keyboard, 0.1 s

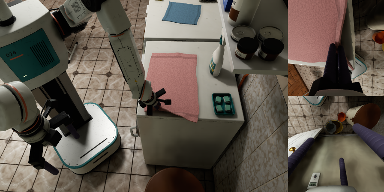R -292 577 226, 0 100 0, 77 0 64, 116. L 19 897 575, 28 92 26, -8 29 -95, 9. Camera 1789, -4 81 58, 100 5 0

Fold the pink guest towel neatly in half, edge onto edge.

L> d1 r1 w4 k4 x3
